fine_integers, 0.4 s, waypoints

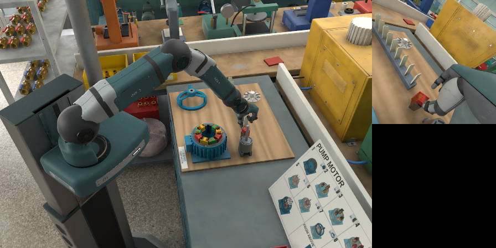R 272 644 122, -7 3 -100, 43 90 0, 22, tips 15 21 124, 15 72 125, 7 44 74. Base. Camera 727 -351 1113, -46 57 -68, 80 60 -4
27188,64416,12226,-6776,-29923,-202,2187,1488,2109,12393,1516,7238,12541,656,4353,7431,0,0,0

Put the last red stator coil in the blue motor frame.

27101,64460,8726,-6440,-30185,-265,2198,1503,2090,12394,1511,7243,12538,650,4376,7356,8,0,5
